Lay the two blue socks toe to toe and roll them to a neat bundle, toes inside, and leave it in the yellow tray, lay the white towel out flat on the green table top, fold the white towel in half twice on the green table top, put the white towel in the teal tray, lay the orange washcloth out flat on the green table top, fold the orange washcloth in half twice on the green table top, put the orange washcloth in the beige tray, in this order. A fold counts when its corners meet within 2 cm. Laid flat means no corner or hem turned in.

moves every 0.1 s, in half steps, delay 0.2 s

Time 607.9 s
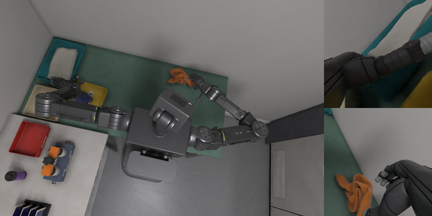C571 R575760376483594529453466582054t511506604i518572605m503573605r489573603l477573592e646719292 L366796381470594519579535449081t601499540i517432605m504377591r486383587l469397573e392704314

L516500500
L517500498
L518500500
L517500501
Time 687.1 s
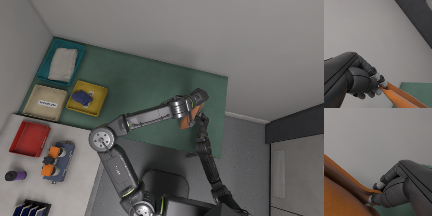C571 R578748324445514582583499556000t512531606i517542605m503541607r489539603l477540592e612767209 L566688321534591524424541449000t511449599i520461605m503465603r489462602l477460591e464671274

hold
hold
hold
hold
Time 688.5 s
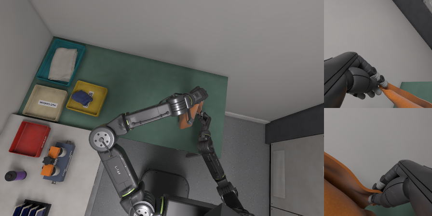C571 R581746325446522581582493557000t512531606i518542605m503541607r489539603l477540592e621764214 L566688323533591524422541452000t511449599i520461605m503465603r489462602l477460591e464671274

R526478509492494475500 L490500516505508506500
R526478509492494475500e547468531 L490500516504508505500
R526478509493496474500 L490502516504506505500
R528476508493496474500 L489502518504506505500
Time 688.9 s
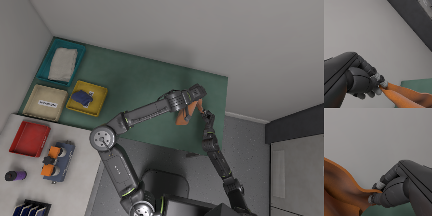C571 R585743326447533578579484559000t512531606i518542605m503541607r489539603l477540592e628760219 L564689326531592525419539457000t511449599i520461605m503465603r489462602l477460591e464672275

R529476506493496474500 L487504516505508506500
R529476506492496475500 L486506517505508506500
R531476508492496475500 L486508517505508506500
R528476508492496475500 L487510519505508506500
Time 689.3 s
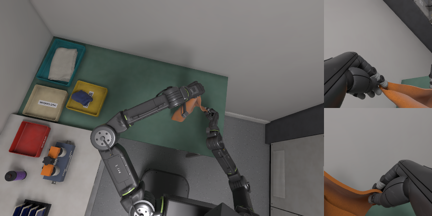C571 R589740328451543576575476562000t512531606i518542605m503541607r489539603l477540592e635755223 L562689330529592525416538461000t511449599i520461605m503465603r489462602l477460591e465674275

R529478506492494475500 L487514519502508506500
R529478506492494475500 L487516519502508506500
R529476506493496474500e535460523 L489516518504508505500
R528476508493496474500 L489518518505506506500
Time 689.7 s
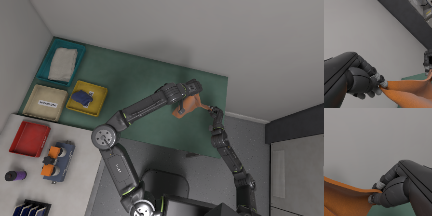C571 R594737329456553572569469565000t512531606i518542605m503541607r489539603l477540592e641750226 L560691333527592526413536465000t511449599i520461605m503465603r489462602l477460591e465676276

R525476508492496475500 L487518516505506506500
R524476506492496475500e531454524 L487518516505508506500
R524476506492496475500 L490520516505508506500e508508506
R524474506492496475500 L492524515505508506500
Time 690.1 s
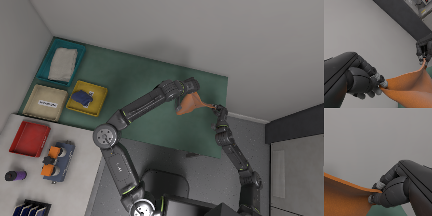C571 R599734331462562569563463568000t512531606i518542605m503541607r489539603l477540592e646744229 L558694336526593527411534470000t511449599i520461605m503465603r489462602l477460591e466678277

R522474507492494475500 L493526516505508506500
R522474507492494475500 L493528516502508506500
R521474509492494475500 L492528518502506506500
R519474507492496475500 L494530518504506505500
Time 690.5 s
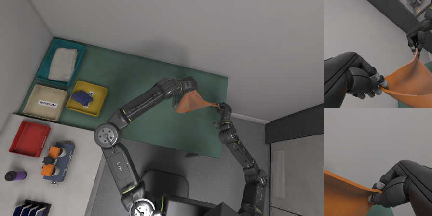C571 R603731332469569565556458571000t513531606i518542605m503541607r489539603l477540592e650737232 L556698339524593529408531475000t511449599i520461605m503465603r489462602l477460591e466679278

R519476507493496474500 L496530517505508506500
R516476507493496474500 L499530514505508506500
R515478508493496474500 L500528513505508506500
R513480510492496475500 L502528514505508506500
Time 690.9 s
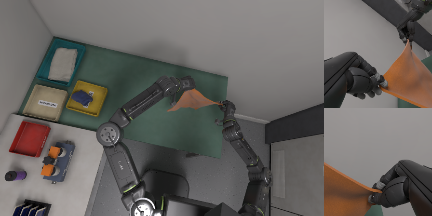C571 R606727333478576561548454575000t513531606i518542605m503541607r489539603l477540592e652732235 L555703343522593529407529479000t511449599i520461605m503465603r489462602l477460591e468682279

R513482510492496475500 L502530514504508505500
R512482511492496475500e503464519 L505530515504508505500
R511484509492496475500 L505530515504506505500
R511484509492496475500 L505530515505506506500
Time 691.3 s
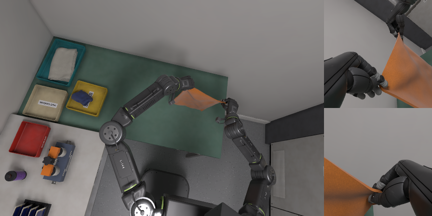C571 R609725335487581557539451578000t513531606i518542605m503541607r489539603l477540592e653727238 L555708345521593531405527484000t511449599i520461605m503465603r489462602l477460591e470685280

R511484509492494475500 L503530513505506506500
R508484509493494474500 L503530513504508507500
R508486509493496474500 L503530513505508506500
R506488510492496475500 L503530513505508506500
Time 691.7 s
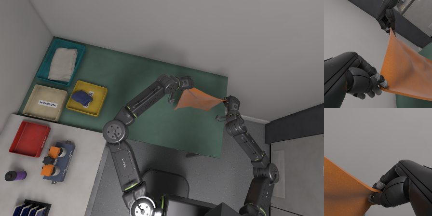C571 R611723337497585553530450581000t513531606i518542605m503541607r489539603l477540592e653722240 L556713348519593532404524488000t511449599i520461605m503465603r489462602l477460591e472687282

R506488510493496477500 L503530513504508505500
R504490507496496483500 L502520509
hold
L500504500501500502500
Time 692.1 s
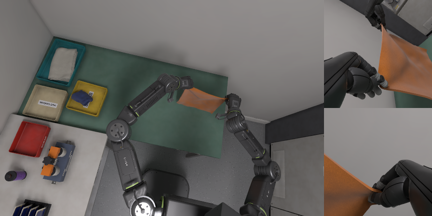C571 R613721339508586550521450584000t513531606i518542605m503541607r489539603l477540592e653718243 L556718351518593533403521493000t511449599i520461605m503465603r489462602l477460591e475690283

hold
hold
hold
L500498497
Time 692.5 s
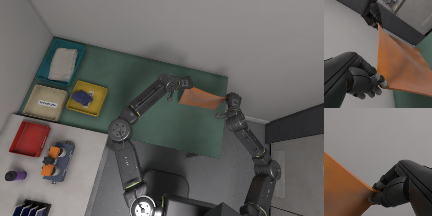C571 R613720339511586549518450585000t513531606i518542605m503541607r489539603l477540592e652717244 L556720352517593533402520494000t511449599i520461605m503466603r489462602l477460591e476691283

hold
hold
hold
hold
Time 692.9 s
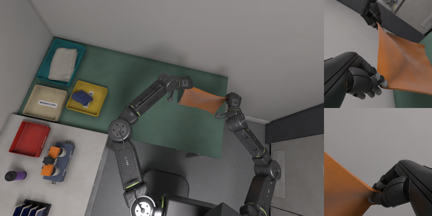C571 R613720339511586549518450585000t513531606i518542605m503541607r489539603l477540592e652717244 L557720352517593533402520494000t511449599i520461605m503466603r489462602l477460591e476691283

hold
hold
hold
hold
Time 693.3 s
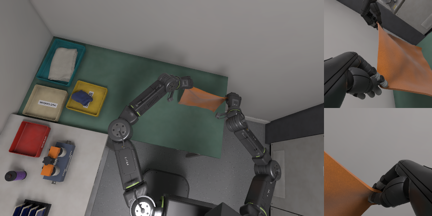C571 R613720339511586549518450585000t513531606i518542605m503541607r489539603l477540592e652717244 L557720352517593533402520494000t511449599i520461605m503466603r489462602l477460591e476691283

hold
hold
hold
hold
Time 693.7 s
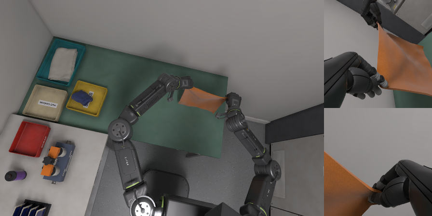C571 R613720339511586549518450585000t513531606i518542605m503541607r489539603l477540592e652717244 L557720352517593533402520494000t511449599i520461605m503466603r489462602l477460591e476691283

hold
hold
hold
hold
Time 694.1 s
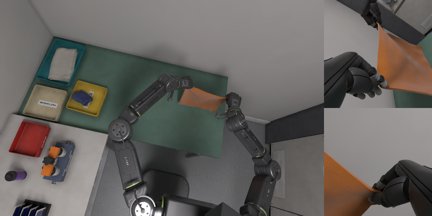C571 R613720339511586549518450585000t513531606i518542605m503541607r489539603l477540592e652717244 L557720352517593533402520494000t511449599i520461605m503466603r489462602l477460591e476691283

hold
hold
hold
hold
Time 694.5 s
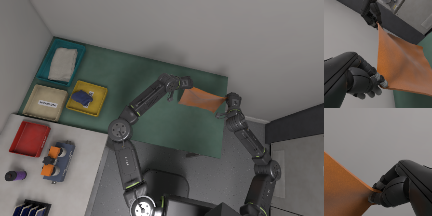C571 R613720339511586549518450585000t513531606i518542605m503541607r489539603l477540592e652717244 L557720352517593533402520494000t511449599i520461605m503466603r489462602l477460591e476691283

hold
hold
hold
hold
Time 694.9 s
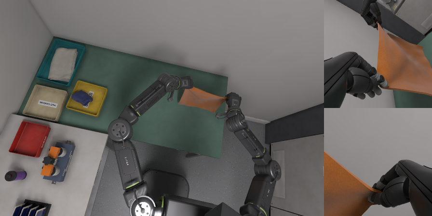C571 R613720339511586549518450585000t513531606i518542605m503541607r489539603l477540592e652717244 L557720352517593533402520494000t511449599i520461605m503466603r489462602l477460591e476691283

R499518496 L500514494e504502502
R499536496503500500500e499518493 L499532493
R496552493 L497546490503500500500
R497556490504500499500 L497552487
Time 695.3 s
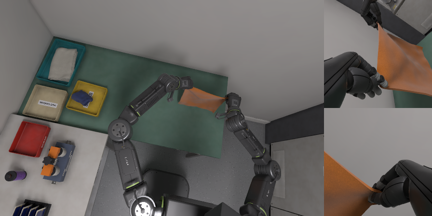C571 R613722339511586549518450585000t513531606i518542605m503541607r489539603l477540592e652717243 L557721351517593533402520494000t511449599i520461605m503466603r489462602l477460591e476690283

R495560485504500499500 L496558483
R496560483504500499500 L496558480
R496562477504500499500 L496558474501502502500
R495562473504500499500 L494556468504502502500
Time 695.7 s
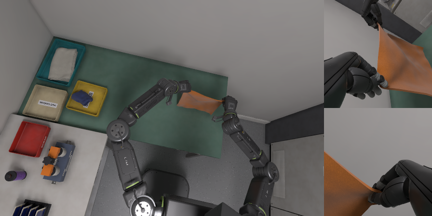C571 R612731338512585551518448583000t513531606i518542605m503541607r489539603l477540592e653722241 L556729350517592534402520495000t511449599i520461605m503466603r489462602l477460591e474693282

R493562464504500499500e508532472 L492558460
R491560455504500499500 L491558453
R488560447504500499500 L489560444501500502500
R487560442504500499500 L488560437503502503500
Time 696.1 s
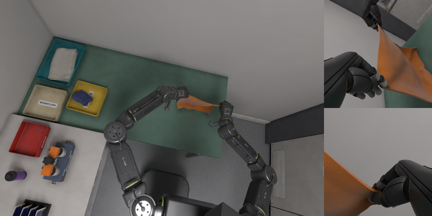C571 R612741334512584553518446582000t513531606i518542605m503541607r489539603l477540592e653728237 L555739345517592536402520496000t511449599i520461605m503466603r489462602l477460591e471697281

R488562439504500499500 L488560434
R486564438504500499500 L487560432
R486564435504500499500 L485562431503502500500
R485564434507500499500e506532455 L486562428504502502500e470510481
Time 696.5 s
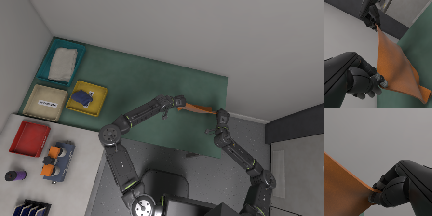C571 R610750325513583555517444581000t513531606i518542605m503541607r489539603l477540592e655733230 L553749336516592537402518496000t511449599i520461605m503466603r489462602l477460591e465700278

R485566431 L484564426
R486566428507500499500 L486566425504502502500
R487566427 L487566427504502502500
R486564428506500498500 L487566427504500502500
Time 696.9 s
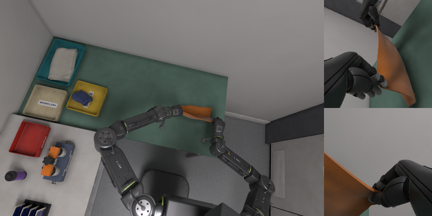C571 R607761315513581558517441579000t513531606i518542605m503541607r489539603l477540592e656739223 L550759325515591539402518497000t511449599i520461605m503466603r489462602l477460591e459702274

R487560430506500498500 L486560428504500502500
R487558432506500498500 L485558431504502502500
R486554435507500499500 L486552435504502502500
R488552439 L488548439503502503500
